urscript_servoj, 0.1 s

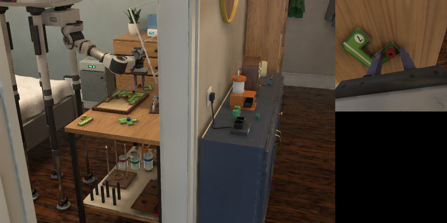R joints 18 72 -99 118 70 -91 6, 539 287 5, 0 0 -100, -100 -9 0, 42. Torso joints 673. Base. Camera 1566 -1974 820, -32 87 -38, 94 34 -1
servoj([0.3161, 1.2513, -1.7261, 2.0540, 1.2176, -1.5873, 0.0983])
rq_move(158)
set_torso([0.673])
set_base([0.000, 0.000, 0.0000])

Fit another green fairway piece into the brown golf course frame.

servoj([0.3169, 1.2482, -1.7302, 2.0523, 1.2127, -1.5842, 0.0968])
